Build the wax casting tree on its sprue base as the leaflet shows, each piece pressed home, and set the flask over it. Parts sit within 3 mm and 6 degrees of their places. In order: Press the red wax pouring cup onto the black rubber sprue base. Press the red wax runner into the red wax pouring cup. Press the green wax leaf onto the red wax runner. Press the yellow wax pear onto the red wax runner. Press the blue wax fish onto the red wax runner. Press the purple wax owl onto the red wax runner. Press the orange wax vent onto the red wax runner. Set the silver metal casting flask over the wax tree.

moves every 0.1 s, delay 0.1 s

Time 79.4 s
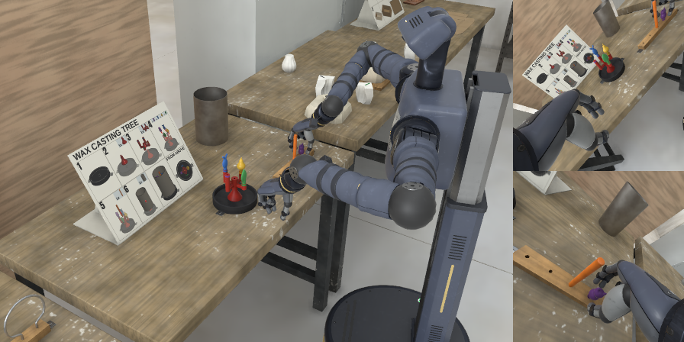C533 R542760695500600500416500554037t515521624i524573625m506573626r490540566l479539560e605689747 L515732561499600500566500425030t515476624i524431626m506430625r490459566l479461560e579669481

Rt500505500i500495500m500495500
hold
Rt500505500i500495500m500494500
Rt500504500i500495500m500494500
Rt500504500i500495500m500494500
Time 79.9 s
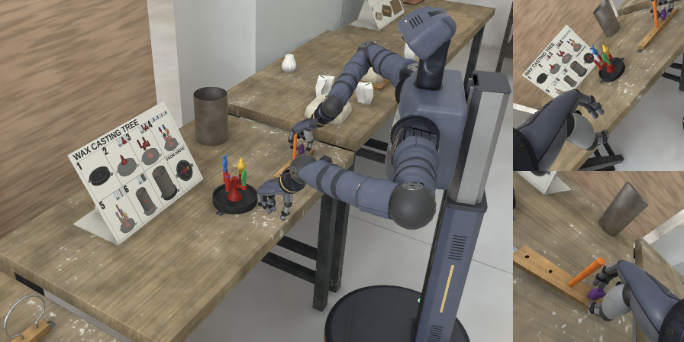C533 R542761695500600500416500554027t515526624i524568625m506568626r490540566l479539560e605690747 L515732561499600500566500425030t515476624i524431626m506430625r490459566l479461560e579669481

Rt500504500i500495500m500494500
Rt500504500i500495500m500494500
Rt500504500i500495500m500494500
Rt500501500i500495500m500494500
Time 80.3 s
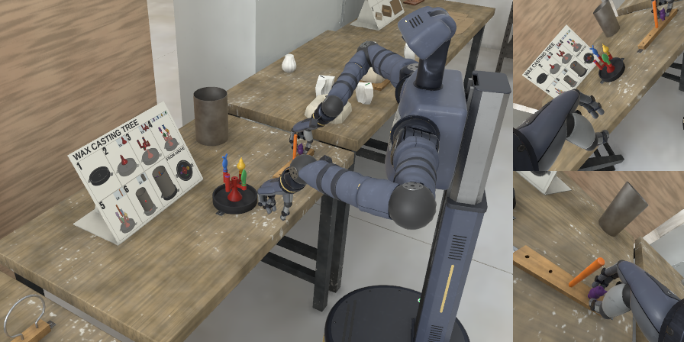C533 R542761695500600500416500554016t515530624i524562626m506560626r490540566l479539560e605690747 L515732561499600500566500425030t515476624i524431626m506430625r490459566l479461560e579669481

Rt500504499i499498499m500498499
Rt501513496i499496498m500495497r500500498l500501498
Rt502521493i498493497m500493495r500500497l501500497
Rt502522492i498490497m499491495l501500497
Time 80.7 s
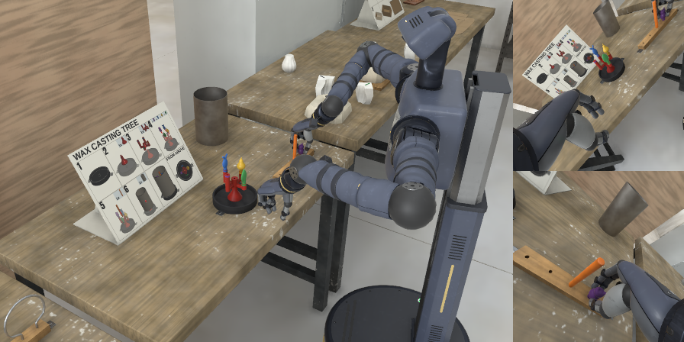C533 R542761695500600500416500554014t515531624i524560625m506559626r490540565l479539559e605690747 L515732561499600500566500425030t515476624i524431626m506430625r490459566l479461560e579669481

Rm499490495r500500497l501500497
Rt501520493i499489496r500500497
Rl500500498
Rr500500497l500500498
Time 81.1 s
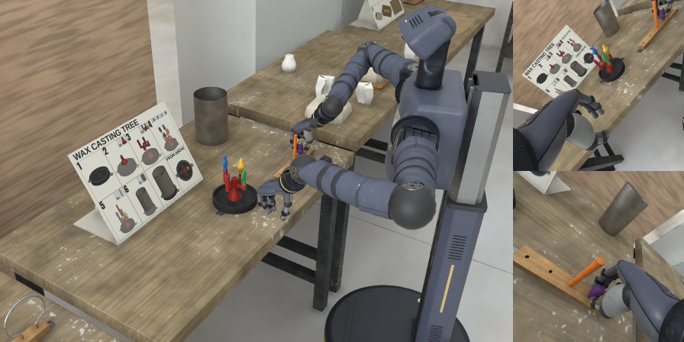C533 R542761695500600500416500554012t515532624i524560625m506558625r490540561l479539555e605690747 L515732561499600500566500425030t515476624i524431626m506430625r490459566l479461560e579669481

R500498500
R500496500r500501497l500501498
R500493500
R500490499
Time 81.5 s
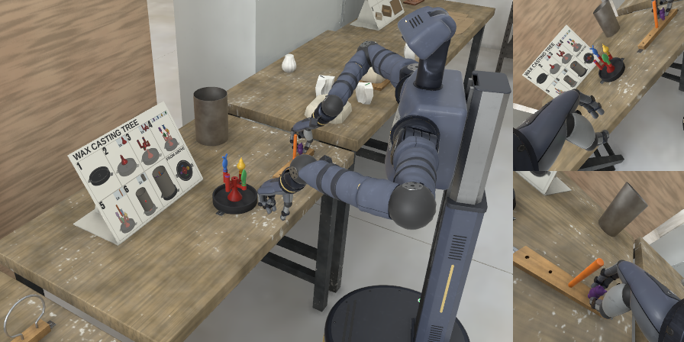C533 R542760695501600500416500554012t515532624i524560625m506558625r490541558l479540553e605689747 L515732561499600500566500425030t515476624i524431626m506430625r490459566l479461560e579669481

R500488499r499501498l500501499
R501488500
R498485502
R493479505r500502499l500501499
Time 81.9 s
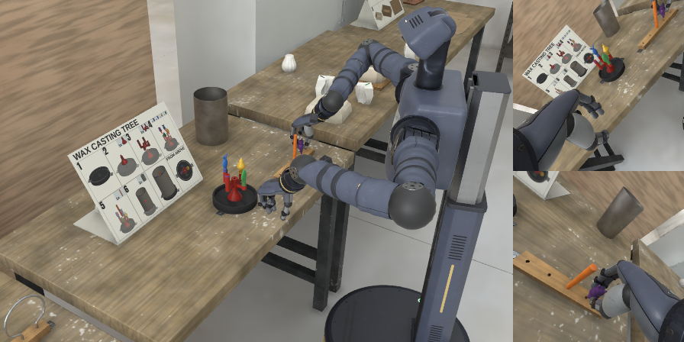C533 R542754695500600500416500554012t515532624i524560625m506558625r490542556l478541552e607687748 L515732561499600500566500425030t515476624i524431626m506430625r490459566l479461560e579669481

R486477509
R479477513
R476477515
R474477515
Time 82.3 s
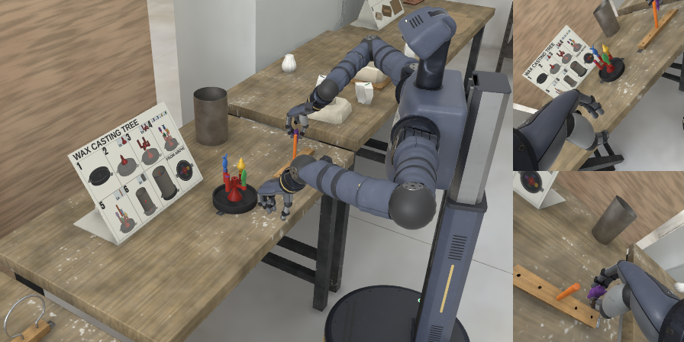C533 R533743700500600500416500554012t515532624i525560625m506558625r490543556l478542551e607682748 L515732561499600500566501425030t515476624i524431626m506430625r490459566l479461560e579669481

R474478511500499501500
R474478503500499502500
R476482491500499502500e479489492
R479486478
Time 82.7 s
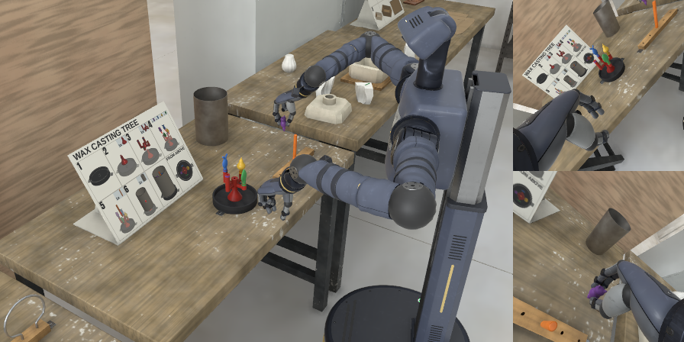C533 R523734702499600500415499553012t515532624i525560625m506558625r490543556l478542551e601678746 L515732561499600500566500425030t515476624i524431626m506430625r490459566l479461560e579669481

R480489471501499501500
R480490469501498502500
R480490469
R480490469500499501500
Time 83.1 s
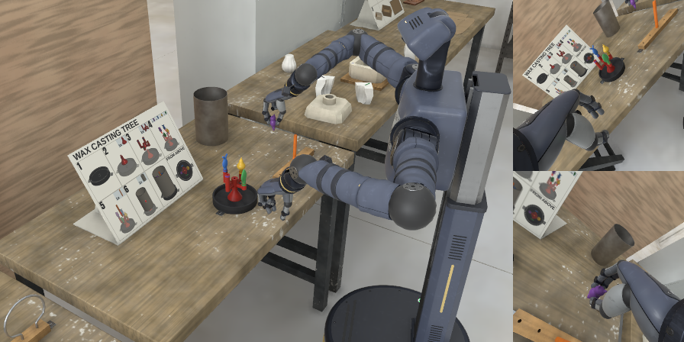C533 R514730690497600501414497551012t515532624i525560625m506558625r490543556l478542551e587675739 L515732561499600500566501425030t515476624i524431626m506430625r490459566l479461560e579669481

R480490468500498501500
R482490469
R482490469500499502500
R481489469
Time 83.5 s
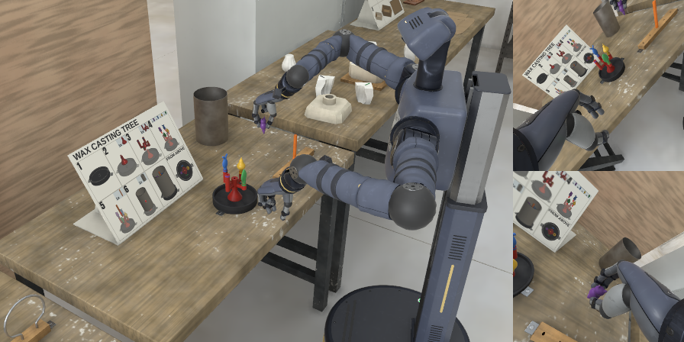C533 R506725676496600501413496550012t515532624i525560625m506558625r490543556l478542551e574673729 L515732561499600500566500425030t515476624i524431626m506430625r490459566l479461560e579669481

R481489469500499501500
R481490469501498501500
R482492469501498502500
R482494468i497489496m500491496
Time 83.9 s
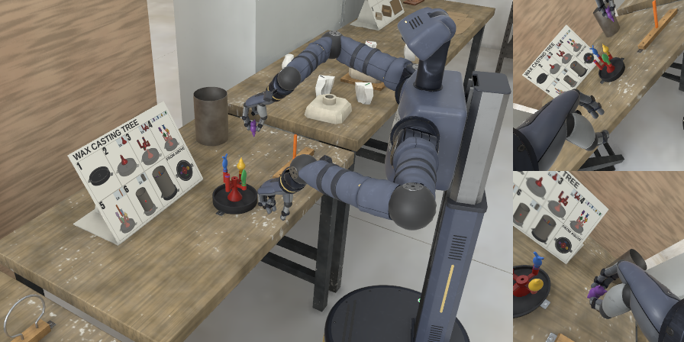C533 R497721662494600502412494548012t515532624i525560625m506558625r490543556l478542551e564671717 L515732561499600500566500425030t515476624i524431626m506430625r490459566l479461560e579669481

R483496467500499502500
R484499467
R484500467500498501500
R485501467500498501500
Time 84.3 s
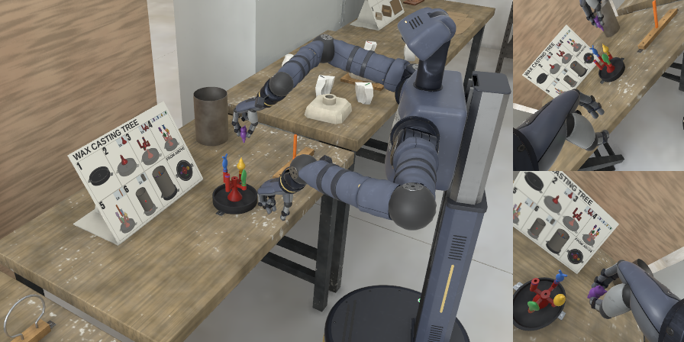C533 R489720647493600502412493546012t515532624i524560625m506558625r490543556l478542551e555670703 L515732561499600500566500425030t515476624i524431626m506430625r490459566l479461560e579669481

R486501467500499502500
R486501467500499502500
R486502467
R487504467500499501500
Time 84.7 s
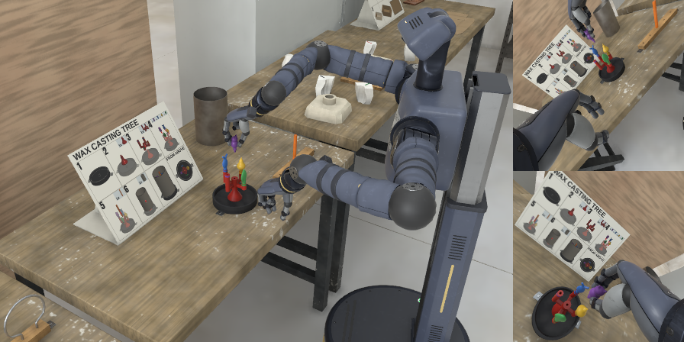C533 R482720631491600502411491544012t515532624i524560625m506558625r490543556l478542551e550671689 L515732561499600500566500425030t515476624i524431626m506430625r490459566l479461560e579669481

R490511475
R495521488
R498523498
R500519501
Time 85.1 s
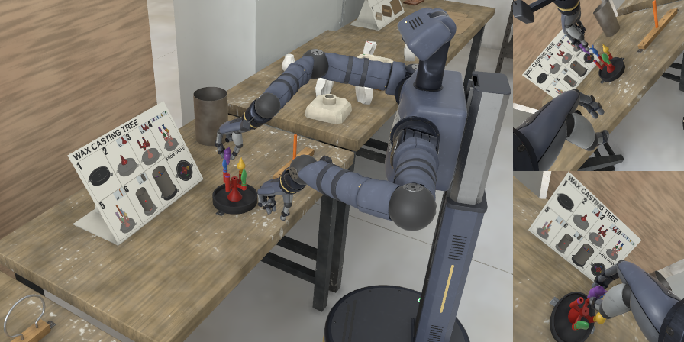C533 R479727623490600502411490544012t515532624i524560625m506558625r490543556l478542551e548675681 L515732561499600500566501425030t515476624i524431626m506430625r490459566l479461560e579669481

R500512501
hold
hold
hold
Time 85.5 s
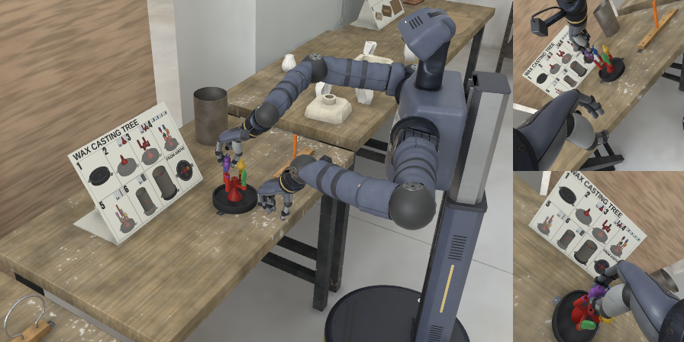C533 R479731624490599502411490544012t515532624i524560625m506558625r490543556l478542551e548677681 L515732561499600500566501425030t515476624i524431626m506430625r490459566l479461560e579669481

hold
R501500500
hold
R499503500500499500500
R498505501
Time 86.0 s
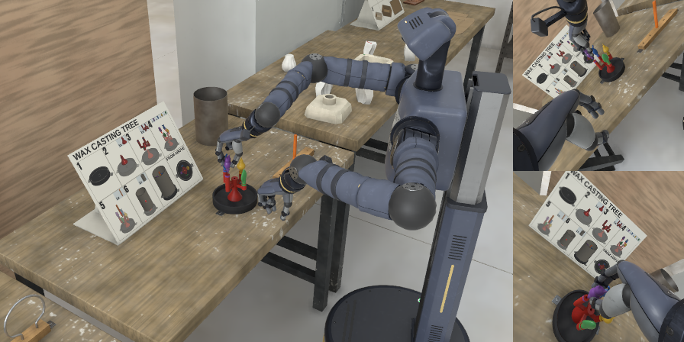C533 R479732624490599502410490543012t515532624i524560625m506558625r490543556l478542551e548677681 L515732561499600500566501425030t515476624i524431626m506430625r490459566l479461560e579669481

R499504502
hold
R500501500
R500502499
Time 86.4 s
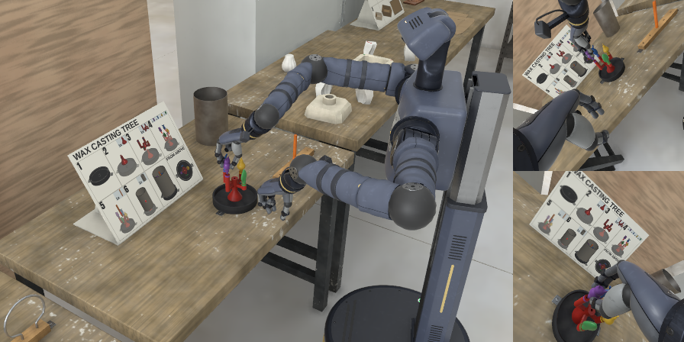C533 R479733624490599502410490543012t515532624i524560625m506558625r490543556l478542551e548678682 L515732561499600500566501425030t515476624i524431626m506430625r490459566l479461560e579669481

R500503499
R500503500
R500503500
R500503500
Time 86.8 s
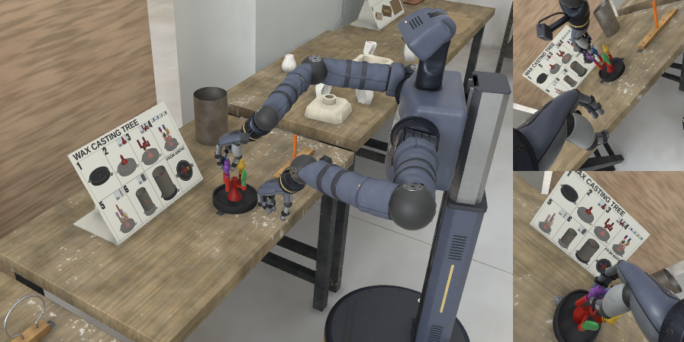C533 R479734624490599502410490543012t515532624i524560625m506558625r490543556l478542551e548678681 L515732561499600500566501425030t515476624i524431626m506430625r490459566l479461560e579669481

R500504500
R500504501
R500503501
R501503501
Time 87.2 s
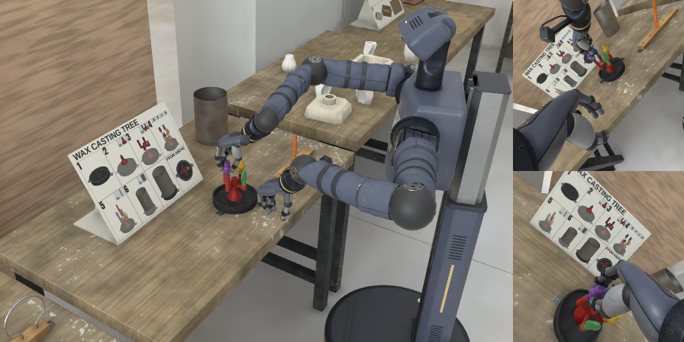C533 R479735624490599502410490543012t515532624i524560625m506558625r490543556l478542551e548679681 L515732561499600500566501425030t515476624i524431626m506430625r490459566l479461560e579669481

R500504501
R500504500
R500504500
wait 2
R500503501
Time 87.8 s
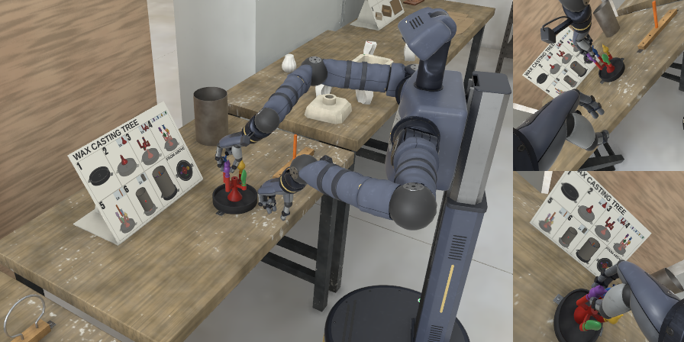C533 R479736624490599502410490543012t515532624i524560625m506558625r490543556l478542551e548679681 L515732561499600500566501425030t515476624i524431626m506430625r490459566l479461560e579669481

R500501501
R500500501
R500499501
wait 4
R500499501
hold
R500498501
hold
hold
R500499501t501510497i499494498m500496498
R500500501t500501500i500500501m500499500
Rt500499500i500502500m500502500
Rt500498500i500503500m500503500
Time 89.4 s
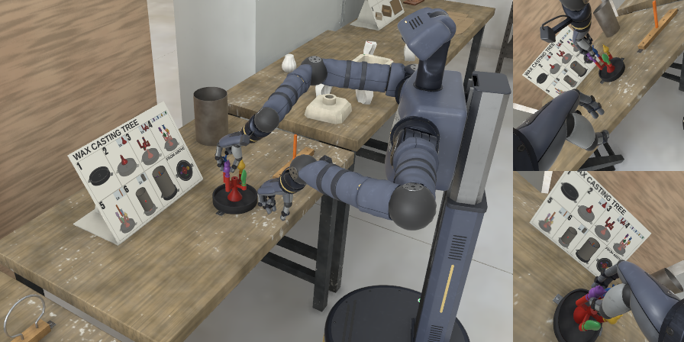C533 R479735624490599502410490543015t515530624i524561626m506559625r490543556l478542551e548679682 L515732561499600500566501425030t515476624i524431626m506430625r490459566l479461560e579669481

Rt500497499i500504499m500504499
Rt500493500i500508500m500510500r500499502l500499501
Rt500492500i500508500m500510500r500496504l501497503
Rt500495500r500499505l500499504
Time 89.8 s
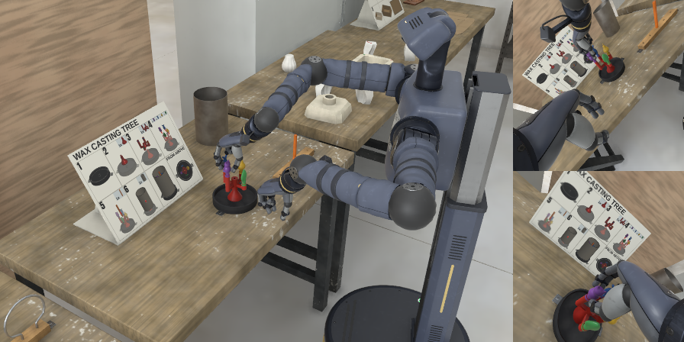C533 R479735624490599502410490543030t515524624i524569625m506568625r490542558l478541552e548679682 L515732561499600500566500425030t515476624i524431626m506430625r490459566l479461560e579669481

Rt500498500r500499503l500499503
Rr500501505l500499506
hold
R501501499
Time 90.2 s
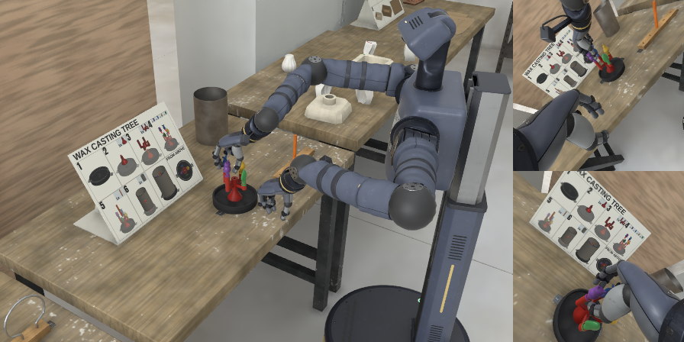C533 R479736624490599502410490543034t515522624i524571625m506571625r490541563l478539558e548679682 L515732561499600500566501425030t515476624i524431626m506430625r490459566l479461560e579669481

Rr500500502
hold
Rr500499501
Rr500499501
R500496500
R500491500
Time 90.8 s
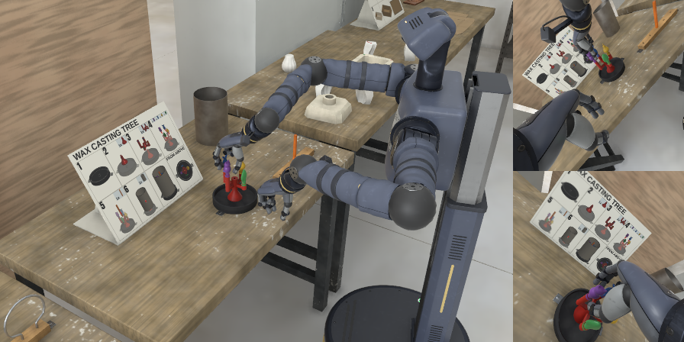C533 R479735624490599502410490543034t515522624i524571625m506571625r490540566l478539559e548679682 L515732561499600500566501425030t515476624i524431626m506430625r490459566l479461560e579669481

R500484500
R501478500
R505476504
R512479512
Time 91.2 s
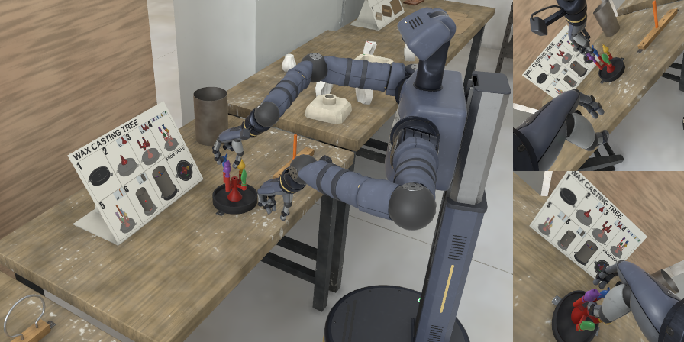C533 R480727624490599502410490543034t515522624i524571625m506571625r490540566l478539559e548674683 L515732561500600500566501425030t515476624i524431626m506430625r490459566l479461560e579669481

R518485520499501499500t500502500i500499500m500499500
R522492524499502498500t501507499i500497499m500497499r500500498l501501499
R523497527500502498500t500502500i500499500m500499500r499500500l501500500
R524500528500502498500t500506499i500497499m500497499r500500499l501500499
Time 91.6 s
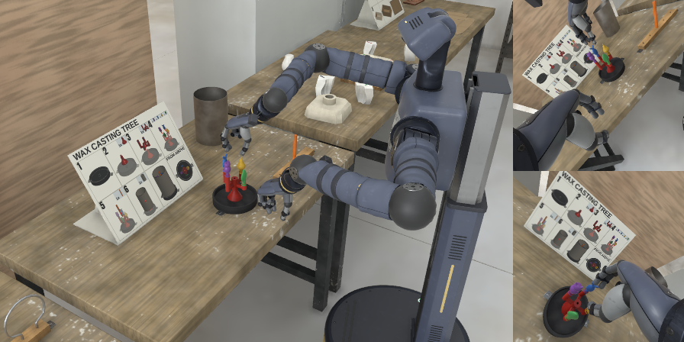C533 R487722633491600501411492545029t515525624i524569625m506570625r490540565l479539559e552671695 L515732561500600500566501425030t515476624i524431626m506430625r490459566l479461560e579669481

R524500528500502498500t499497501i500501501m500501501r500500501l500500501
R524500529500502498500
R524500530500502498500t500497501m500501501e515502530
R523501529500502498500
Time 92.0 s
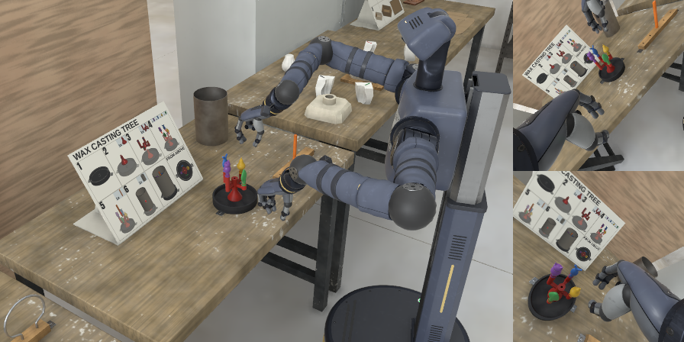C533 R498722646493600501412494547031t515524624i524570626m506570625r490540566l479539560e558670709 L515732561499600500566501425030t515476624i524431626m506430625r490459566l479461560e579669481

R523501528500502498500i500499500
R524501527500502497500
R525501526500502497500
R525502525500502498500
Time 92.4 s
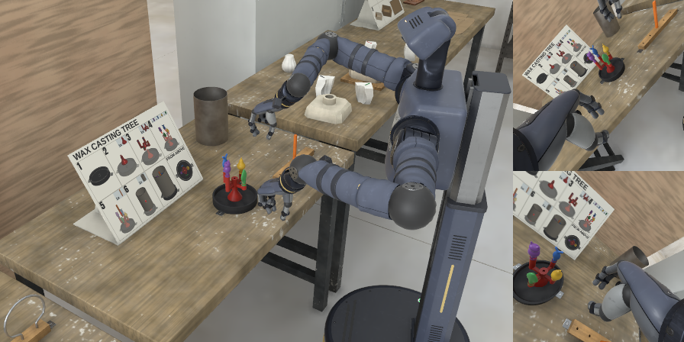C533 R509723658496600501414496550031t515524624i524569626m506570625r490540566l479539560e566671720 L515732561500600500566501425030t515476624i524431626m506430625r490459566l479461560e579669481

R525504525500502498500t500501500i500499500m500499500
R525505525500502498500
R526506525499502498500
R527506526499502498500
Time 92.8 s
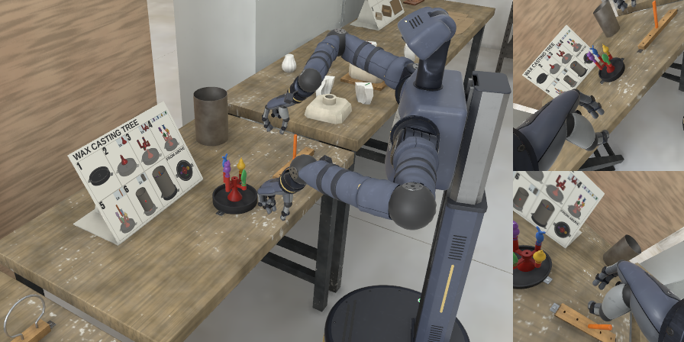C533 R522725670499600500415499553029t515525624i524569626m506569625r490540566l479539560e577672731 L515732561500600500566501425030t515476624i524431626m506430625r490459566l479461560e579669481

R527505527
R526505527
R523507524
R517512517
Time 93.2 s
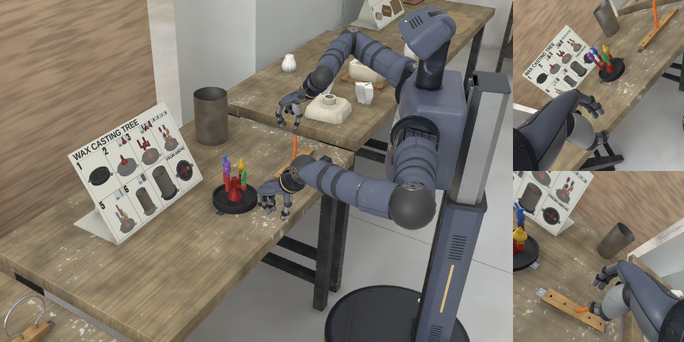C533 R532727681500600500416500554029t515525624i524568626m506569625r490540566l479539560e591675741 L515732561500600500566501425030t515476624i524431626m506430625r490459566l479461560e579669481

R510515510
R504514503
R500510499
hold
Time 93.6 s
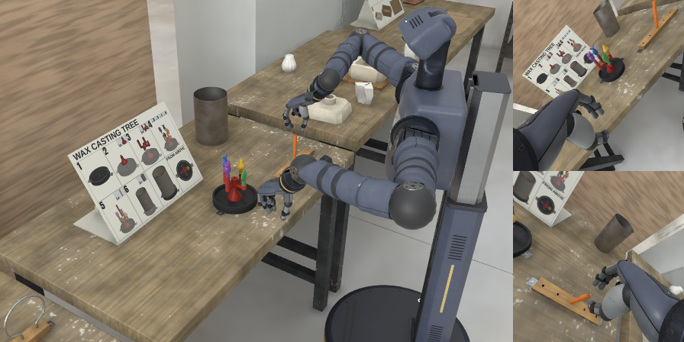C533 R536733684500600500416500554029t515525624i524568626m506569625r490540566l479539560e594678743 L515732561499600500566501425030t515476624i524431626m506430625r490459566l479461560e579669481

hold
hold
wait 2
R499500501
hold
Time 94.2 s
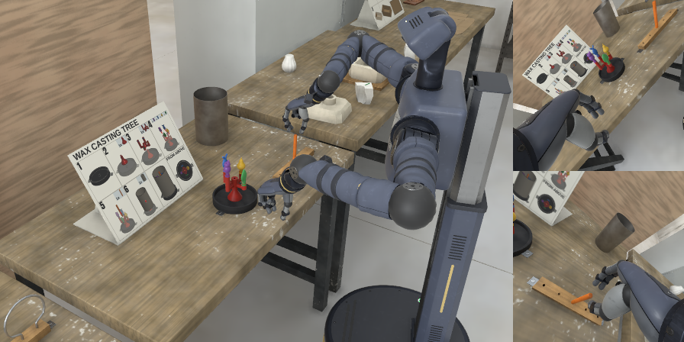C533 R535734684500600500416500554029t515525624i524568626m506569625r490540566l479539560e594678743 L515732561499600500566500425030t515476624i524431626m506430625r490459566l479461560e579669481

hold
hold
R501505499
R502511498
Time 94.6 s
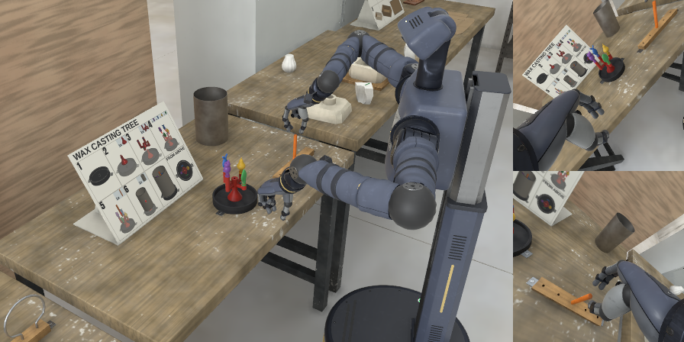C533 R536735684500600500416500554029t515525624i524568626m506569625r490540566l479539560e594678743 L515732561499600500566501425030t515476624i524431626m506430625r490459566l479461560e579669481

R501513498
R500513499
R500512500500501500500
R501511500
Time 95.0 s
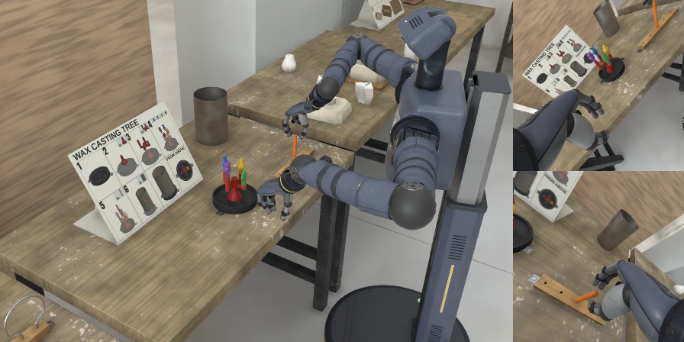C533 R536740684500600500416500554029t515525624i524568626m506569625r490540566l479539560e593681742 L515732561499600500566500425030t515476624i524431626m506430625r490459566l479461560e579669481

R500507500
hold
hold
Rt500504500i500495500m500496500
Rt500505500i500494500m500495500
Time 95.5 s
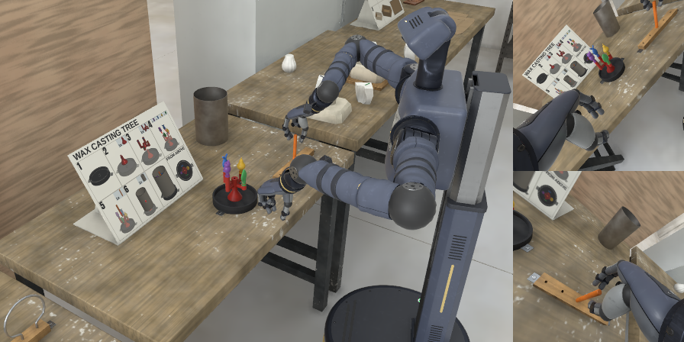C533 R536742684500600500416500555027t515526624i524568626m506568625r490540566l479539560e592682742 L515732561499600500566501425030t515476624i524431626m506430625r490459566l479461560e579669481

Rt500505500i500494500m500495500
Rt500505500i500494500m500495500
Rt500504500i500494500m500495500
Rt500504500i500493500m500495500
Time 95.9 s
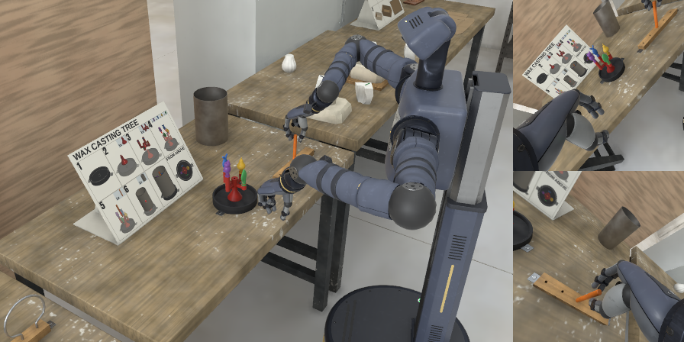C533 R536742684500600500416500555015t515531624i524561626m506562626r490540566l479539560e592682742 L515732561499600500566500425030t515476624i524431626m506430625r490459566l479461560e579669481

Rt500505500i500493500m500495500
Rt500505500i500493500m500495500
Rt500501500i500496499m500494500
Rt500499500i499498499m500494500
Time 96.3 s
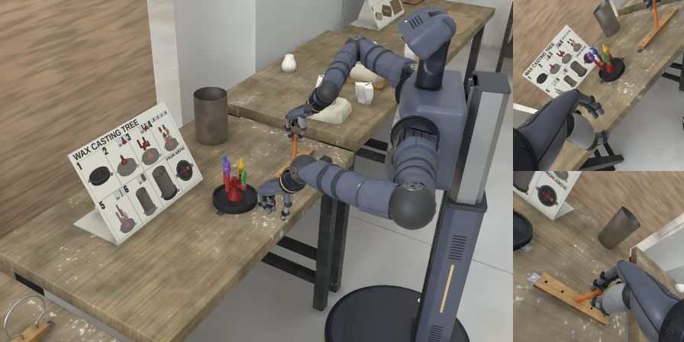C533 R536742684500600500416500555005t515535625i525554627m506556626r490540566l479539560e592682742 L515732561499600500566501425030t515476624i524431626m506430625r490459566l479461560e579669481

Rt500506498i499494498m500498499
Rt502516495i499495498m500498497r500500498l500500498
Rt503524492i498493497m500496496r500500497
Rt504523492m499493496l501500497
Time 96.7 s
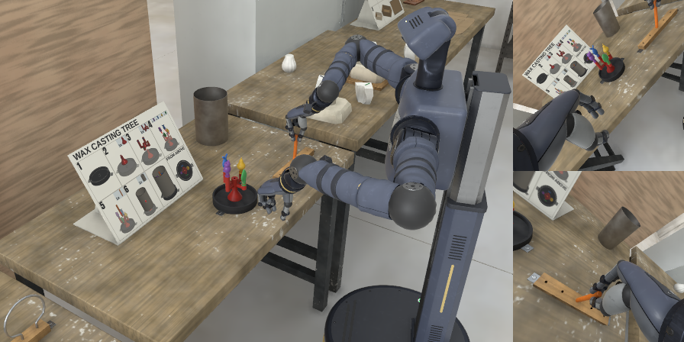C533 R536742684500600500416500555002t514534625i524549625m506555625r490540565l479539559e592682742 L515732561499600500566500425030t515476624i524431626m506430625r490459566l479461560e579669481

Rm499492496r500500497
Rt505521493r500500497l501501497
hold
Rr500500497l500500498
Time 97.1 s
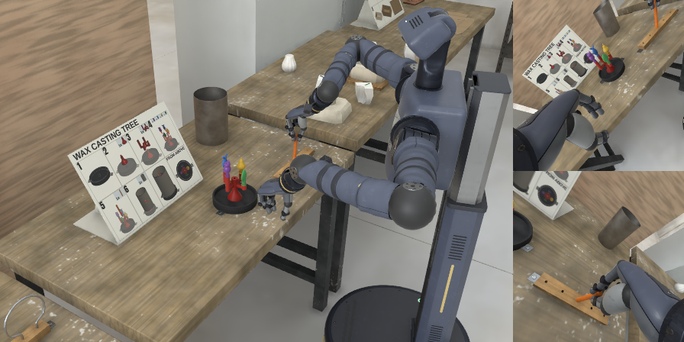C533 R536742684500600500416500555001t513536625i523549625m506555625r490540561l479540555e592682742 L515732561499600500566501425030t515476624i524431626m506430625r490459566l479461560e579669481

Rl500500498
Rr500501497l500500498
R500497500
R500494500t505520492r500501498l500501498
R500492500
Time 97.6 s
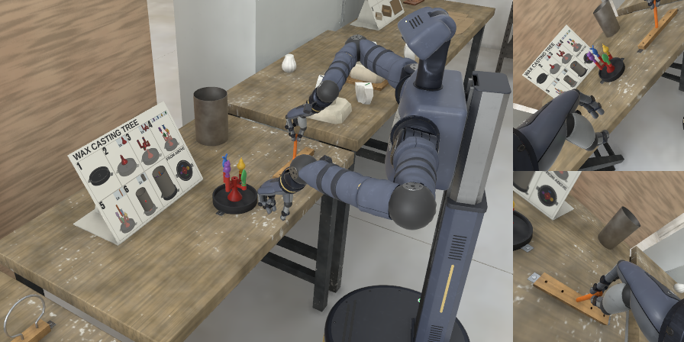C533 R536741684500600500416500555001t513536625i523549625m506555625r490541558l479540553e593681742 L515732561499600500566500425030t515476624i524431626m506430625r490459566l479461560e579669481

R500490500
R501487500r500501499l500501499
R501485499
R498480498e498486498
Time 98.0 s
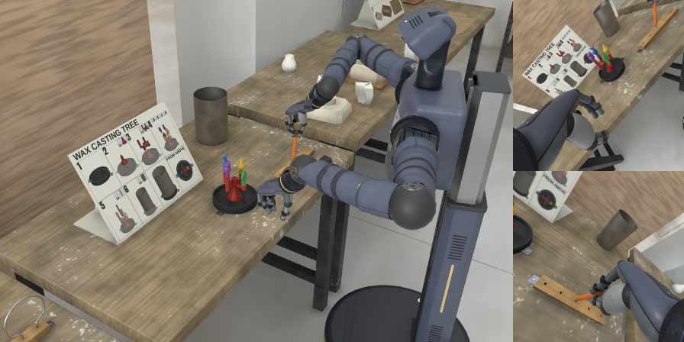C533 R536736684500600500416500555001t514536624i523549625m506555625r490542556l478541551e593679742 L515732561499600500566500425030t515476624i524431626m506430625r490459566l479461560e579669481

R495475496m500491496r499501499
R488474490
R481477482
R477479479
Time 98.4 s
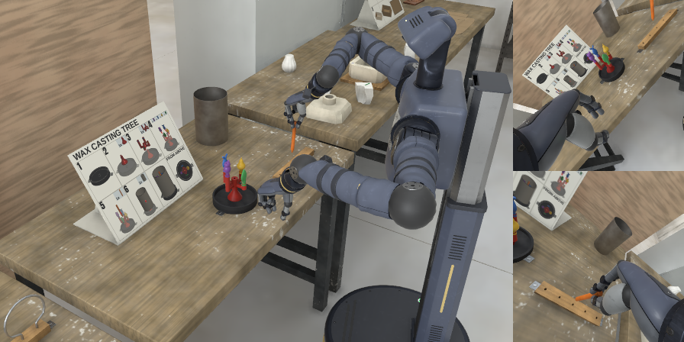C533 R532726681500600500416500555001t514536624i523549625m507555625r490542556l478542551e587672739 L516732561499600500566500425030t515476624i524431626m506430625r490459566l479461560e579669481

R476479479501500500500
R476478479
R477478479
R477478479
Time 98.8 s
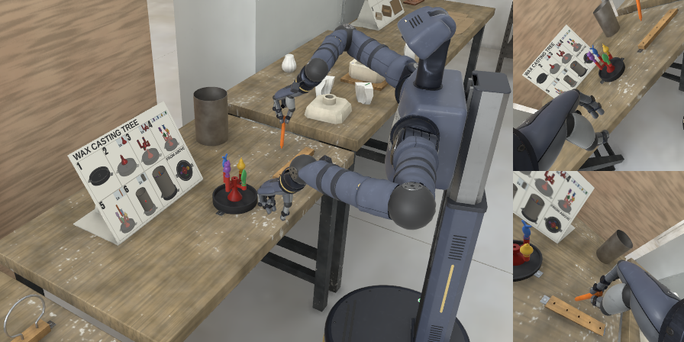C533 R521716671501600501416500555001t514536624i523549625m507555625r490543556l478542551e576667729 L515732561499600500566500425030t515476624i524431626m506430625r490459566l479461560e579669481

R476479478500500500500t506521492i499495498m499490495r500501500
R476483477
R476487476
R475490474500500500500
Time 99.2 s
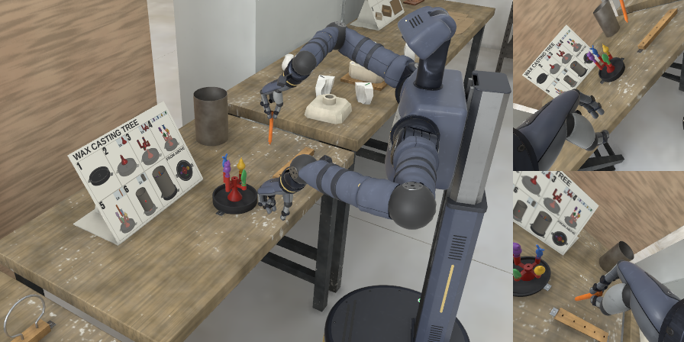C533 R511708661501600501416500555001t515536624i524549625m507555625r490543556l478542551e566662718 L515732561499600500566500425030t515476624i524431626m506430625r490459566l479461560e579669481

R475493473
R475494472500500500500
R475494473
R475496472
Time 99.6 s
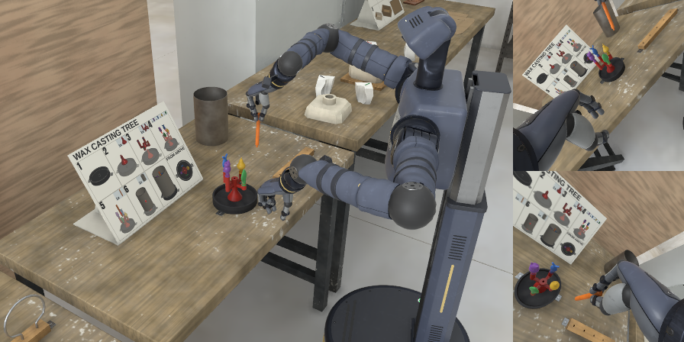C533 R498704647502600501416501555001t515536624i524549625m506555625r490543556l478542551e558661704 L515732561499600500566500425030t515476624i524431626m506430625r490459566l479461560e579669481

R476498472
R476501472500500500500
R476504473t504521492i499496499
R480512479
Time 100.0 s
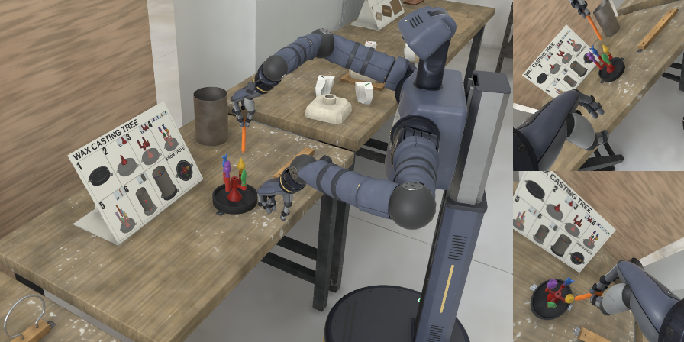C533 R489704636503600501416502555001t515536624i524549625m506555625r490543556l478542551e552661688 L515732561499600500566500425030t515476624i524431626m506430625r490459566l479461560e579669481

R485520485
R492526493
R497527499
R500522500
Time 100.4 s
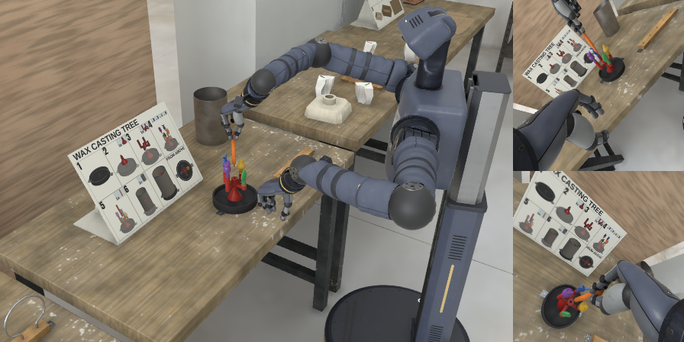C533 R483714631503600501416501555000t516537624i525550626m506555625r490543556l478542551e549667683 L515732561500600500566501425030t515476624i524431626m506430625r490459566l479461560e579669481

R501515500
R501508500
hold
hold
